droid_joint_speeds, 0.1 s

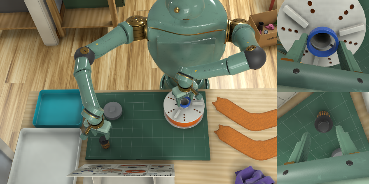R joints 116 45 -108 71 135 -105 71, 601 -354 135, 0 0 -100, -24 -97 0, 50. L joints 132 10 -114 115 133 -74 148, 382 10 118, 0 0 -100, 56 -83 0, 58. Torso joints 252. Base. Camera 1274 23 1571, -53 -14 -83, -12 99 -9

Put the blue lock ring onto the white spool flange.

[0.00, 0.00, 0.00, 0.00, 0.00, 0.00, 0.00, 0.55, 0.02, 0.01, 0.00, 0.03, 0.00, 0.01, 0.01, 0.56, 0.000, 0.000, 0.000, 0.00]
